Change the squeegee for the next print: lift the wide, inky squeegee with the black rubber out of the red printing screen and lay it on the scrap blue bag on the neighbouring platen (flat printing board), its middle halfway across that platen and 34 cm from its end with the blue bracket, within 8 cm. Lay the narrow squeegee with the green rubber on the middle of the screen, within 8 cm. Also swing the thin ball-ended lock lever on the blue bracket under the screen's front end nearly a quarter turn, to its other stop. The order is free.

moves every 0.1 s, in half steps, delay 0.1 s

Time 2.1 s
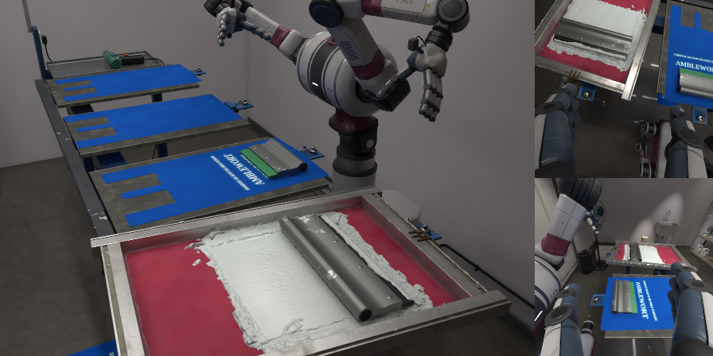C527 R481590668540526412411488456126t500425645i523574647m500574647r477574647e470592796 L580606561453583470444498583126t500576645i523426647m500426647r477426647e540558621

hold
L506510490500498496500
L517526475500496490500
L526544455503492486500
L534558441503490480500
L539566436501488476500
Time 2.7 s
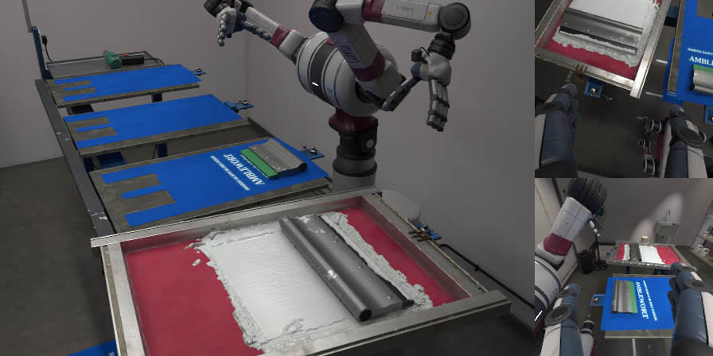C527 R481590669540526412411488456126t500425645i523574647m500574647r477574647e470592796 L584613554460587470441501581126t500576645i523426647m500426647r477426647e540561616

L539568436501488476500
L537572437501488476500
L537576439499488476500
L534580445499486476500
L530584451499486476500
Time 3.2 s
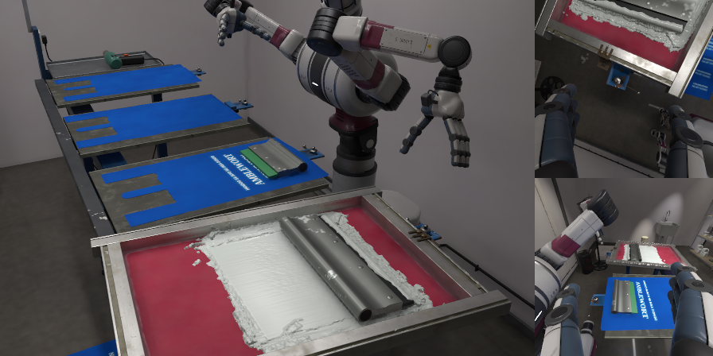C527 R481590668540526412411488456126t500425645i523574647m500574647r477574647e470592796 L594632537483593468435514575126t500576645i523426647m500426647r477426647e537573600

L524584459497488478500
L517578471497490480500
L511562482499492484500
L504544492498494490500
L502524498
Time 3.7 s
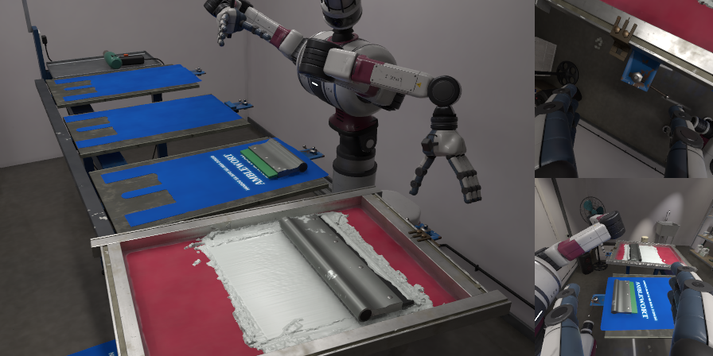C527 R481590668540526412411488456126t500425645i523574647m500574647r477574647e470592796 L599652529502594467432526568126t500576645i523426647m500426647r477426647e532589591

hold
L500502502
hold
hold
L492508496
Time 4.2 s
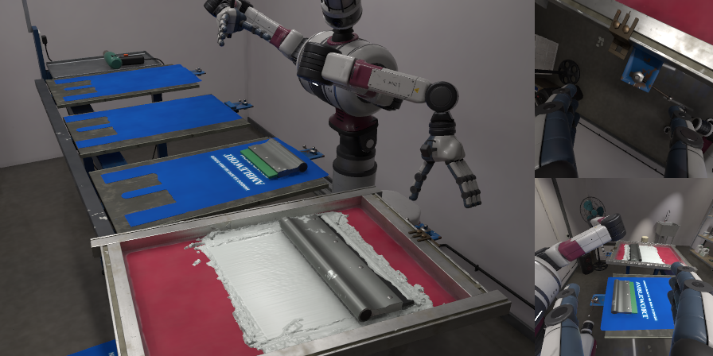C527 R481590668540526412411488456126t500425645i523574647m500574647r477574647e470592796 L599654529503594466431527568126t500576645i523426647m500426647r477426647e531591591

L482520493
L472538489
L467556487
L472562491
L486558495
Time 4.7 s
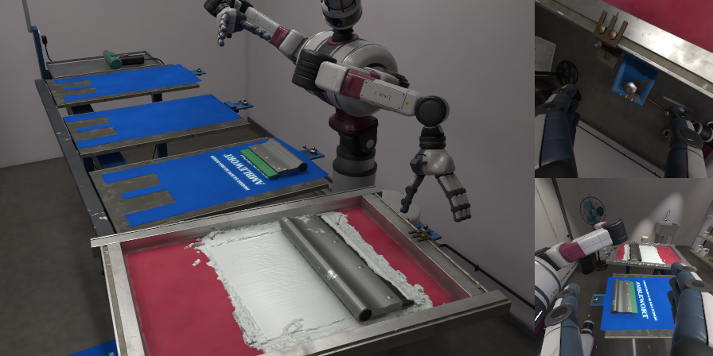C527 R481590668540526412411488456126t500425645i523574647m500574647r477574647e470592796 L593663527503594466431527568126t500576645i523426647m500426647r477426647e528595591

L504542502
L520520507
L532504511
L541498514
L552500510
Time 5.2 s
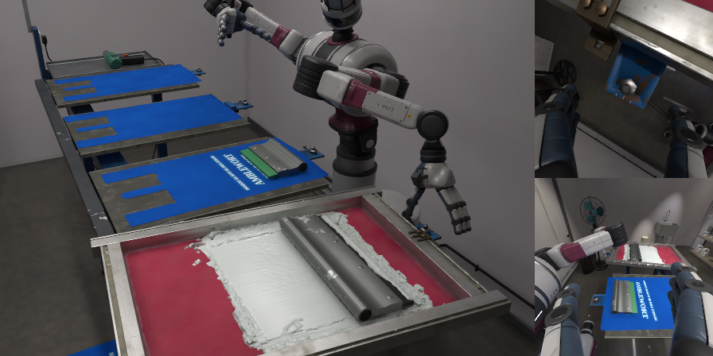C527 R481590668540526412411488456126t500425645i523574647m500574647r477574647e470592796 L597670528503594466431527567126t500576645i523426647m500426647r477426647e528599589

L558500504
L556500496
L552500490
L547500484
L541500482
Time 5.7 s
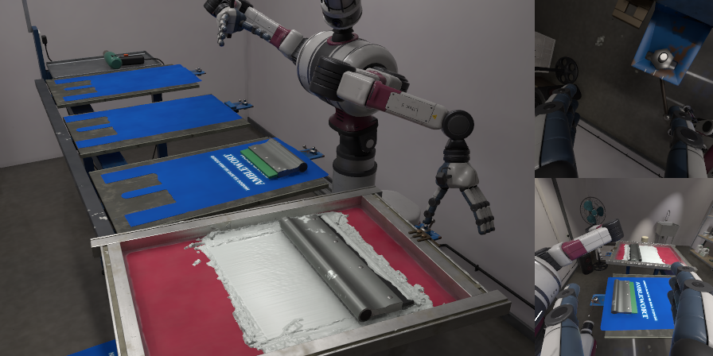C527 R481590668540526412411488456126t500425645i523574647m500574647r477574647e470592796 L611670527503594466431526567126t500576645i523426647m500426647r477426647e538597580

L531500481
L525498481t500498501
L519498483
L513500487t500497501
L508500492
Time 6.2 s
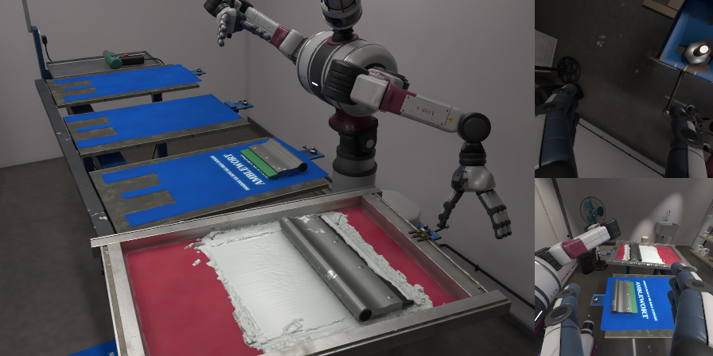C527 R481590668540526412411488456126t500425645i523574647m500574647r477574647e470592796 L618670522503594466431526568126t500578644i523426647m500426647r477426647e545598575

L504500494t500496502
L502500496
Lt500496502
hold
Lt500496502
Lt500496502
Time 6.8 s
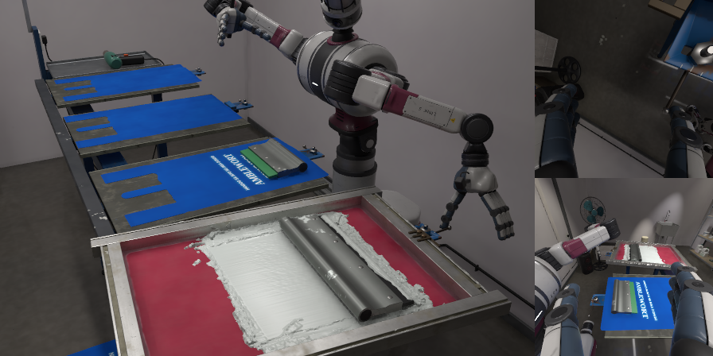C527 R481590669540526412411488456126t500425645i523574647m500574647r477574647e470592796 L619670521503594466431527568126t500577645i523426647m500426647r477426647e546598574

L502500498
L504500496t500496501
L502484498t500496501
L498456506
L496424510
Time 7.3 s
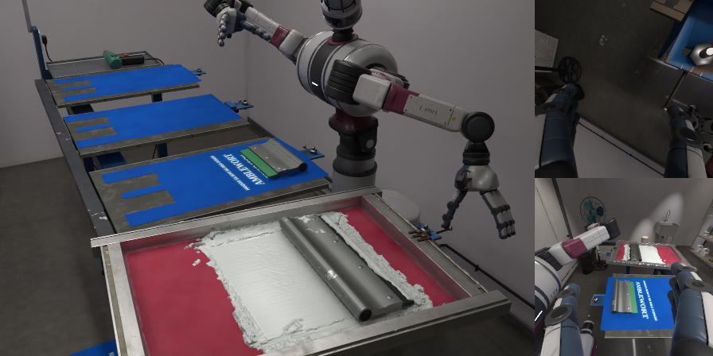C527 R481590668540526412411488456126t500425645i523574647m500574647r477574647e470592796 L619668521503594466431527568126t500574646i523426647m500426647r477426647e547598574

L496400510t500501500
L492390502t500503499
L482390493
L473408481494502498500
L467432471482506493500
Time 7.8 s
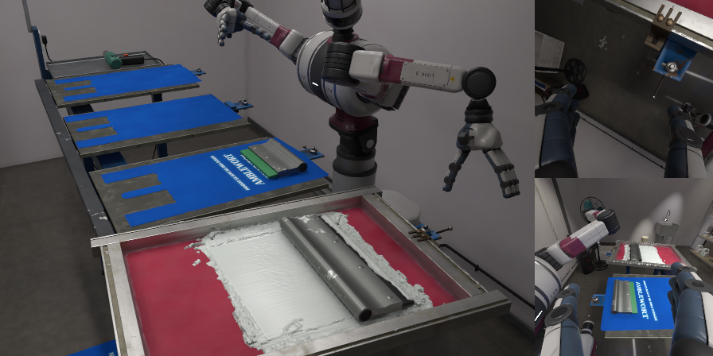C527 R481589668540526412411488456126t500425645i523574647m500574647r477574647e470592796 L617644522503594466431527568126t500575645i523426647m500426647r477426647e545588580

L465454465470508491500
L466466461464506491500
L464472458462502490500
L464472458460500492500
L462470458460496496500
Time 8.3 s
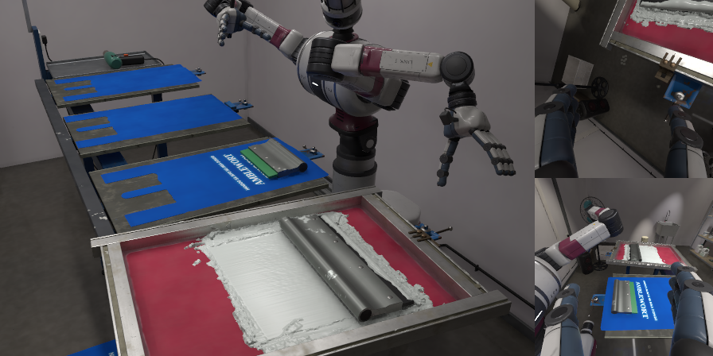C527 R481589668540526412411488456126t500425645i523574647m500574647r477574647e470592796 L607631512508582443437548561126t500575645i523426647m500426647r477426647e536587588

L462466460460492498500
L460464462462488500500
L458462462462486504500e457536528
L457464466464482507500e461536528
L457466468468480511500e466512539
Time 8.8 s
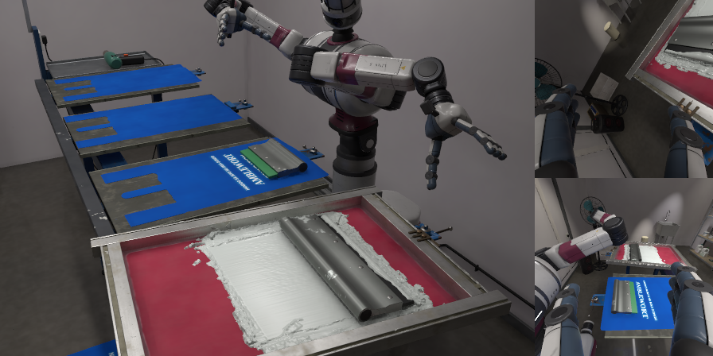C527 R481590668540526412411488456126t500425645i523574647m500574647r477574647e470592796 L596620500515554417432566532126t500575645i523426647m500426647r477426647e525593596

L457470472471476513500e478482547
L457474474475474515500e488460552
L459482478479472519500e504438550
L459488478483472521500e540392552
L461496482489470524500e586356546
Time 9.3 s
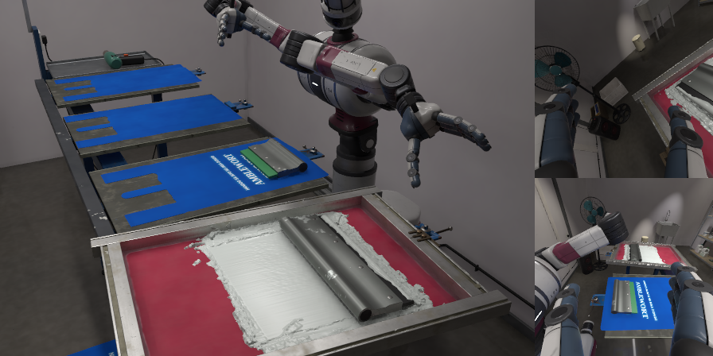C527 R481590668540526412411488456126t500425645i523574647m500574647r477574647e470592796 L585613493529538412419559499126t500575645i523426647m500426647r477426647e521587607

L459498486493472526500e617360523
L456504488497472526500
L454514488503474528500e583446483
L458520490507476530500e553476476
L460524494511476532500e535492473
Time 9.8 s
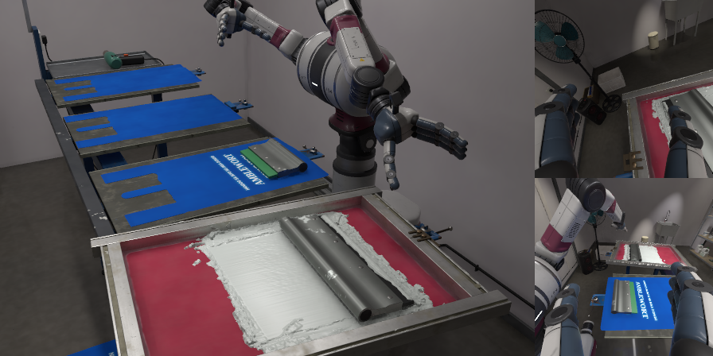C527 R481590668540526412411488456126t500425645i523574647m500574647r477574647e470592796 L574615490540543420411538475126t500575645i523426647m500426647r477426647e544560611

L458526496513480533500e527498471
L454528496515482533500e523502471
L456526496519486533500e521506469
L456526498521488533500e521508469
L454522498523490531500e523508469
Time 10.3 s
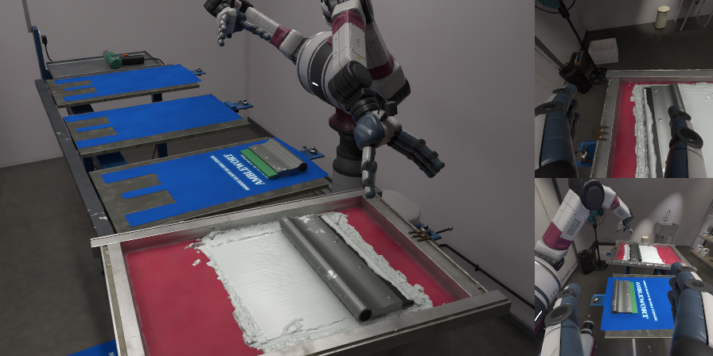C527 R481590668540526412411488456126t500425645i523574647m500574647r477574647e470592796 L562622489537565434408515463126t500575645i523426647m500426647r477426647e551559604

L454518500523494531500e531506465
L456514500525496533500
L456510502525498533500
L454502502525502531500
L456496504525504529500
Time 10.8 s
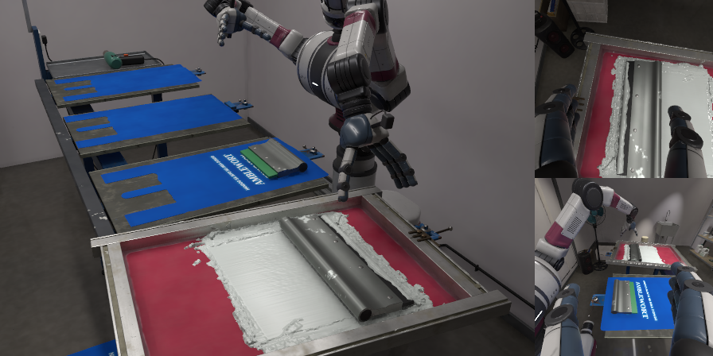C527 R481590668540526412411488456126t500425645i523574647m500574647r477574647e470592796 L549626490518586453408498460126t500575645i523426647m500426647r477426647e559562594

L458492504525506529500
L460488504525508529500
L470488505521508523500
L480490503513506515500
L490494502508504508500
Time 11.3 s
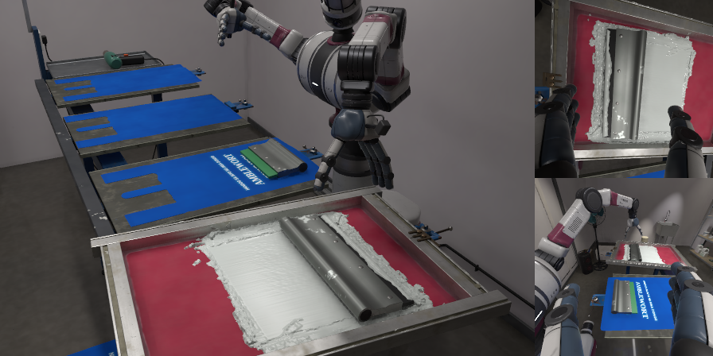C527 R481589668540526412411488456126t500425645i523574647m500574647r477574647e470592796 L539624492495596472408485463126t500575645i523426647m500426647r477426647e568567584

L496496500
L500500500
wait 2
L500502500
L498506502502500500500e510504492
L496514506504502498500e518506489
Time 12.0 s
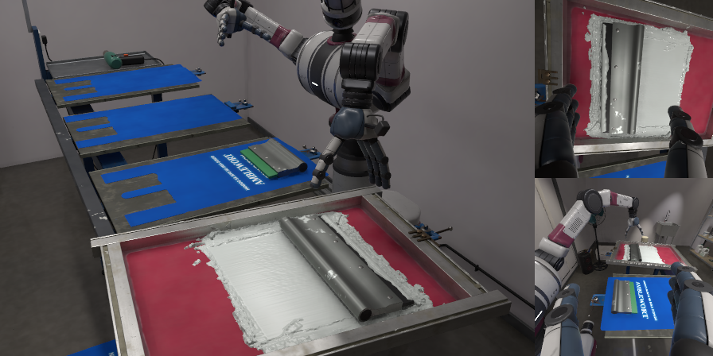C527 R481590668540526412411488456126t500425645i523574647m500574647r477574647e470592796 L538624492493596474408483464126t500575645i523426647m500426647r477426647e569568582

L494520510506504496500e525512483
L492522512508504496500e531518479
L492516510506504498500e539522474
L494504504e545524472
L496494498498500500500e543528474
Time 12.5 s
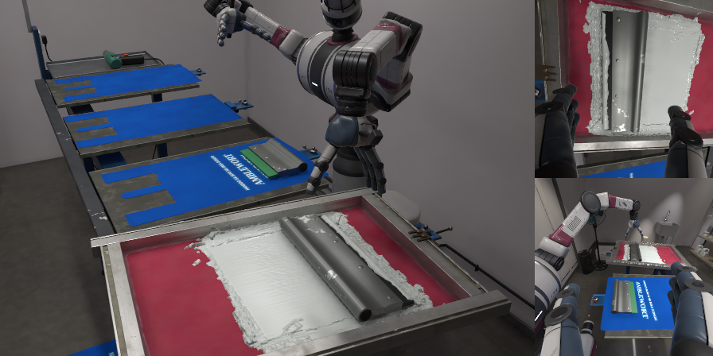C527 R481590668540526412411488456126t500425645i523574647m500574647r477574647e470592796 L536628495494598479407487466126t500575645i523426647m500426647r477426647e577572577

L498486492494498502500e539524478
L502482490494496504500e535522483
L504480490494496504500e529518487
L506486492496496504500e518512491
L502492494e508506498
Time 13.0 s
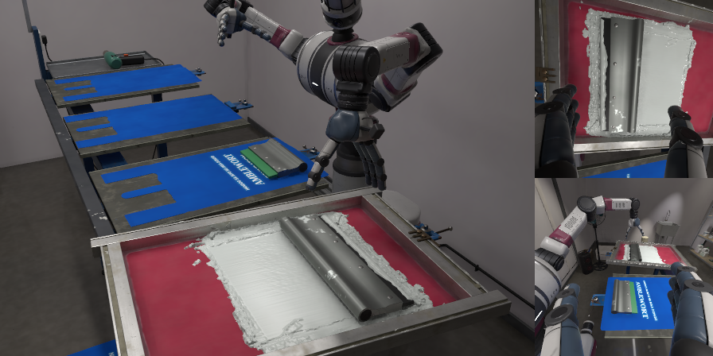C527 R481590668540526412411488456126t500425645i523574647m500574647r477574647e470592796 L536624493493597475408484464126t500575645i523426647m500426647r477426647e586578572

Le502504500
L498500500
hold
L500500500498500500500
R498508498 L498508500e494494504
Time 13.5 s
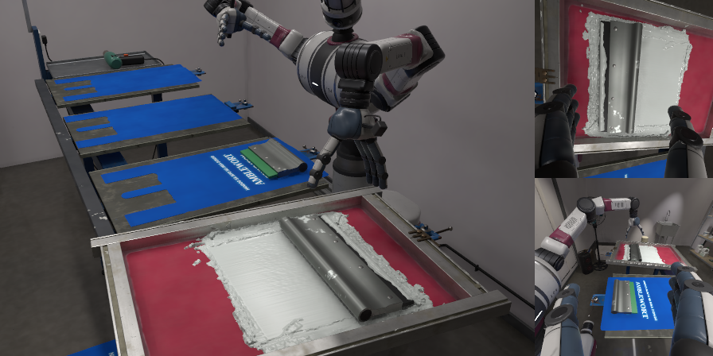C527 R481589668540526412411488456126t500425645i523574647m500574647r477574647e470592796 L536623492492596475408483464126t500575645i523426647m500426647r477426647e587579571

R494524496500500498500e498508498 L496526500500500498500e480494509
R488542496502500496500e496518500 L490550496502500496500e464506511
R490554496e490530500 L478586489504500490500e448536494
R492562498e486540501 L469624483509500484500e433566475
R496552498500500500500e488538504 L471620483509500484500e439570471
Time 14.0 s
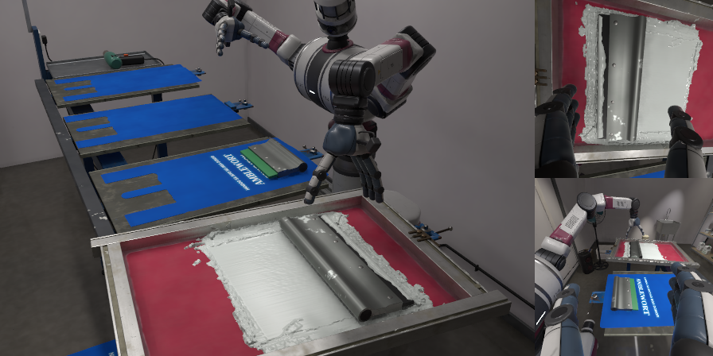C527 R479598668541526412411490456126t500425645i523574647m500574647r477574647e469596796 L534635492496597475408487464126t500575645i523426647m500426647r477426647e580581572

R502540500e490536502 L477606487507500486500e447566474
R506536502e488540502 L478602491507500486500e449568474
R504538502e482552501 L476608489507500486500e447570474
R504532502500500502500e474564501 L480598489507500486500e455566476
R510516504498500504500e476558501 L490574494504500492500e473550483
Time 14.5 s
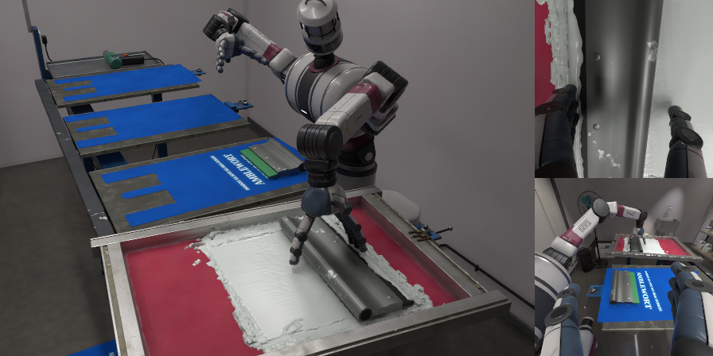C527 R479610668541526412411490456126t500425645i523574647m500574647r477574647e465608797 L527665488510598482407503463126t500575645i523426647m500425646r477420644e564600565

R510502498 Lm500505502r500512505
R502498490 Lt500494502m500507503r500515507
R495504486502500500500 L496512490500500500500t500492504m500510504r500518508
Lt500490505i500504502m500512505r500521510
Lt500488505m500512505r500522509
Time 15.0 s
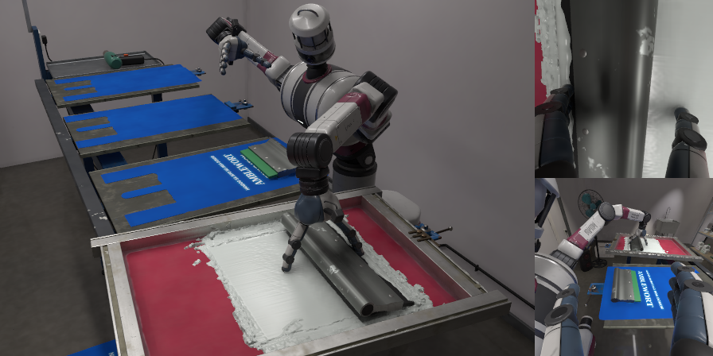C527 R481613669540526412411488456126t500425645i523574647m500574647r477574647e462615797 L526666488514598484407507465126t500583641i523424646m500420644r477415641e559605564

R502494500 Lt500489505i500501501r500524510
R500498496 Lt500489505m500511505r500525510
Li500499499m500510504r500525508
Lt500499500m500501500r500505502
Lt500505497i500493497m500494497r500499499
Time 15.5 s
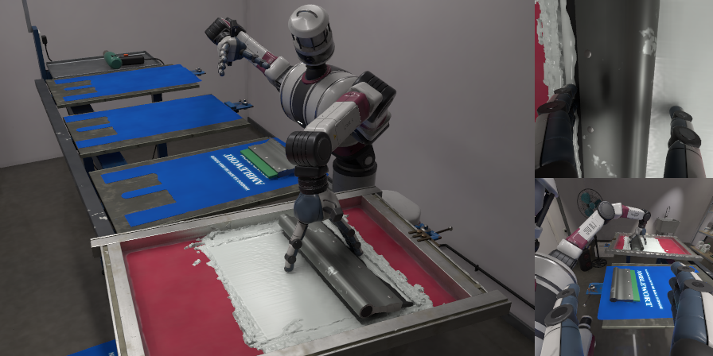C527 R480613669540526412411488456126t500425645i523574647m500574647r477574647e462615797 L525665488514598483407507465126t500577645i523426647m500426647r477421645e559605564

Lt500515490i500483491m500483491r500488493
Lt500522484i500476486m500476486r500482489
Lt500522483i500478485m500478485r500482488
Lt500515487i500486489m500486489r500489491
L500502500500500500500
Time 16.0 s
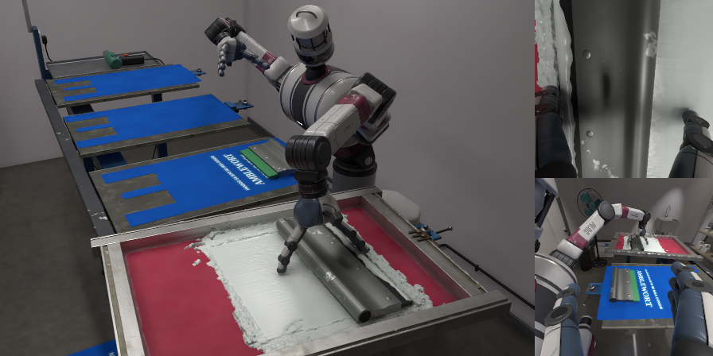C527 R480613668540527412411488456126t500425645i523574647m500574647r477574647e462615797 L525668487514598483407507464126t500594633i523404635m500404635r477404634e560605564

hold
hold
Li500499499
Le516512489
Le529522481
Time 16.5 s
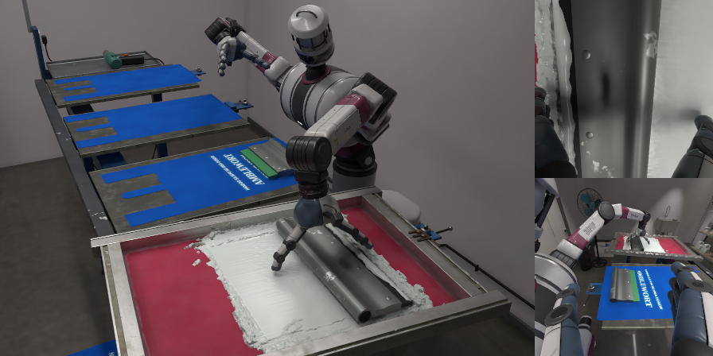C527 R480612668540526412411488456126t500425645i523574647m500574647r477574647e462615797 L525668487513598483407507464126t500602625i523398629m500398629r477398629e560605564

Le531528479
Le525530481
Le525532483
Le521532483
Le517530485
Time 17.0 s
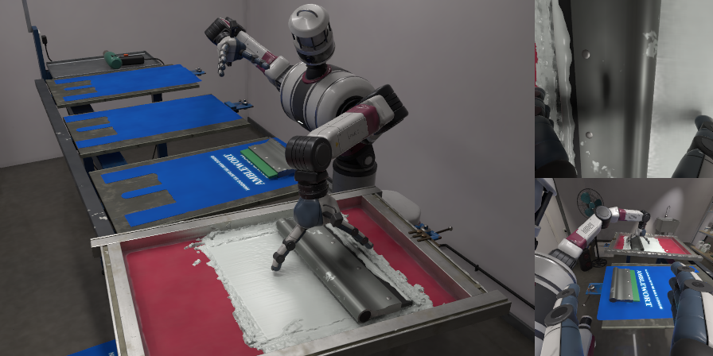C527 R480613668540526412411489456126t500425645i523574647m500574647r477574647e462615797 L525668487514598483407507464126t500602625i523398628m500398629r477398629e567612559

Le515534485
Le513534487
Le507534484
Le506526490
hold
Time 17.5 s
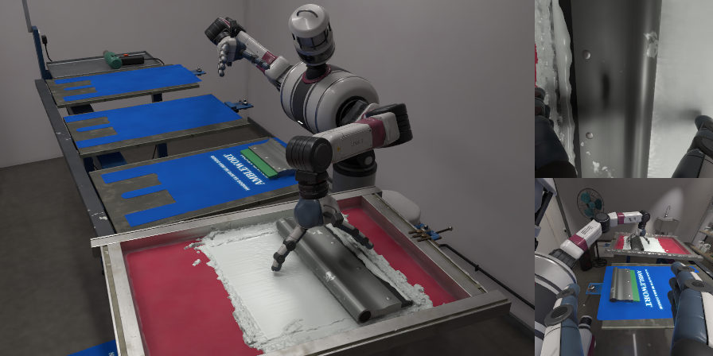C527 R480613668540527412411488456126t500425645i523574647m500574647r477574647e462615797 L525668487514598483407507464126t500602625i523398628m500398629r477398629e570620555

hold
hold
L510496496506498506500
L522490495509496512500t500496503i500505503m500505503r500505503
L530488493513496519500t500496505i500506504m500506504r500506504
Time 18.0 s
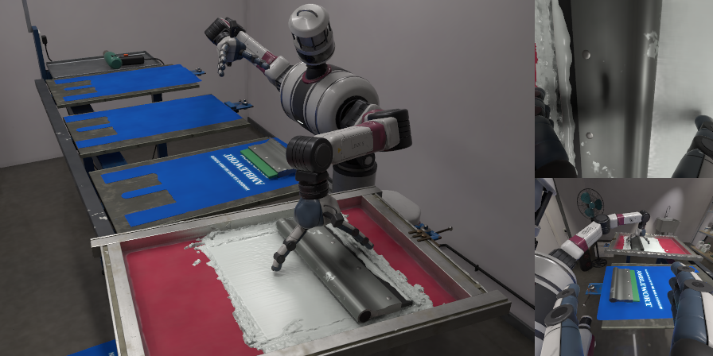C527 R480613668540526412411489456126t500425645i523574647m500574647r477574647e462615797 L526667487512598485407506464126t500602625i523398628m500398629r477398629e571622555

L532492493517496519500t500492508i500510506m500510506r500510506
L530496493515496517500t500489510i500512508m500512508r500512508
L522500495511496512500t500485511i500512508m500512508r500512508
L512502496508498508500t500485510i500511507m500510507r500510507
L504504498t500492505i500506504
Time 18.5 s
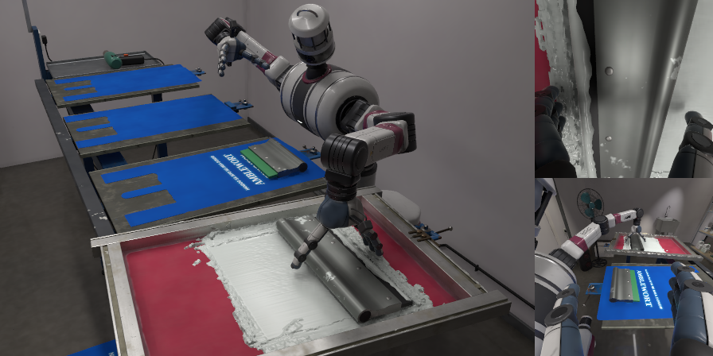C527 R480613668540526412411488456126t500425645i523574647m500574647r477574647e462615797 L533665485497600497408496461126t500592635i523411638m500412638r477412638e574624554

L500504500t500494504i500505504m500506504r500506504
Lt500496503i500504503m500506504r500506504
Li500505503m500504503r500504503
Lt500497501m500503501r500503501
Lt500488505i500508504m500508503r500508503
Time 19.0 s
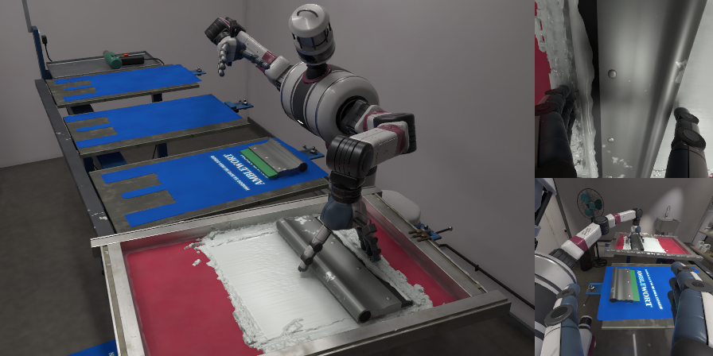C527 R480613668540526412411488456126t500425645i523574647m500574647r477574647e462615797 L534666485496600499408496460126t500582642i523420643m500421644r477421644e574624554

Lt500493503i500508503m500510502r500510502
Lt500491502i500513502m500511502r500511502
Lt500494501i500512501m500513501r500513501
Lt500500499i500512500m500512500r500512500
Lt500502500i500501501m500502501r500502501
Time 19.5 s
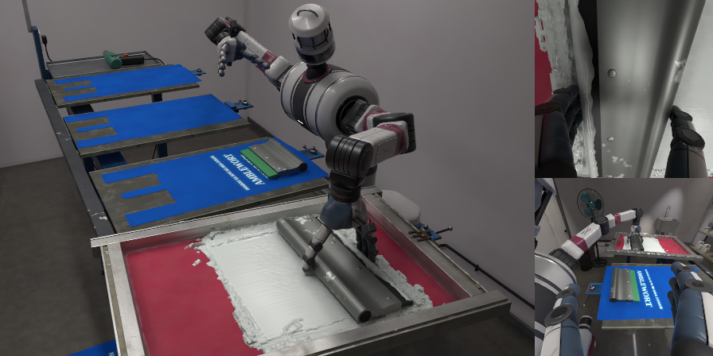C527 R480613668540526412411488456126t500425645i523574647m500574647r477574647e462615797 L534666485496600499408496460122t500572645i523432646m500433647r477433647e574624554

Lt500490504i500504502m500504502r500504502
Lt500476507i500507503m500507503r500507503
Lt500474507i500510503m500510503r500510503
L500504498500500500500t500472507i500515502m500516502r500515502
Lt500473506r500516502
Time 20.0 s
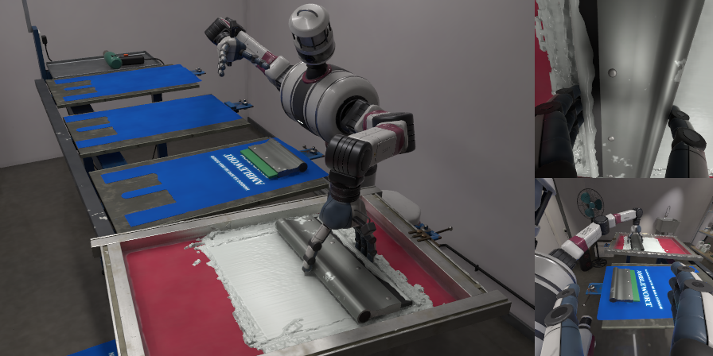C527 R480613668540526412411488456126t500425645i523574647m500574647r477574647e462615797 L533665485496600499408496460119t500571646i523434647m500435647r477435647e573624554

L502504500
L502494500
L500480500t500472506
L500454500
L498432504498502500500
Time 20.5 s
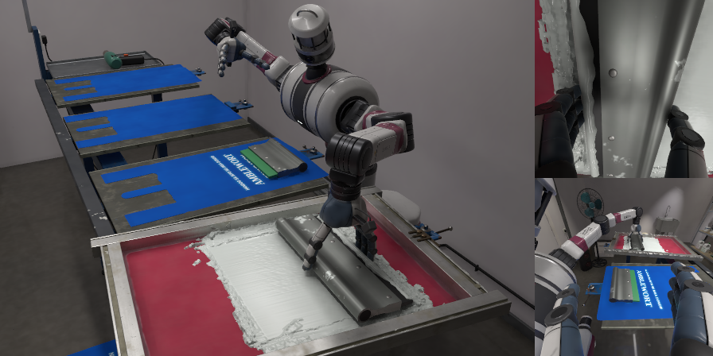C527 R480613668540527412411489456126t500425645i523574647m500574647r477574647e462615797 L534663485496600499408496460119t500572646i523436647m500436647r477436647e573623554

L496428508492510502500
L494442508488518502500
L496460508486518501500
L494476508488514502500
L498488506e524506501
